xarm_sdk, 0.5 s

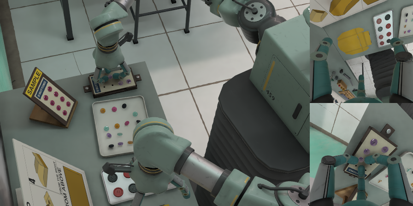R 399 -423 22, -1 0 -100, 17 98 0, 17, tips 0 -17 132, 15 8 132, -14 8 133. L 524 59 241, 0 0 -100, 0 -100 0, 142, tips 0 82 147, 71 -41 147, -71 -41 147. Base. Camera 781 456 1331, -29 -46 -84, -88 48 4
right.set_servo_cartesian([398.6, -422.7, 21.9, -180.0, -0.3, 170.0])
right.set_gripper_position(103)
right.move_thumb(0.0, -16.5, 132.3)
right.move_index(14.9, 8.3, 132.4)
right.move_middle(-14.1, 8.2, 132.5)
left.set_servo_cartesian([523.8, 59.3, 240.7, -179.9, 0.1, 0.0])
left.set_gripper_position(850)
left.move_thumb(0.0, 82.0, 146.6)
left.move_index(71.1, -41.0, 146.5)
left.move_middle(-71.1, -41.0, 146.5)
base.move(0.0, 0.0, 0.0)

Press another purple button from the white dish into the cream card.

right.set_servo_cartesian([442.1, -337.5, 56.2, -180.2, -0.2, 186.8])
right.set_gripper_position(35)
right.move_thumb(0.0, -9.7, 132.3)
right.move_index(9.2, 5.6, 132.5)
right.move_middle(-8.5, 4.7, 132.6)
left.set_servo_cartesian([523.7, 59.3, 240.8, -179.9, 0.1, 0.0])
base.move(0.0, 0.2, 0.0)
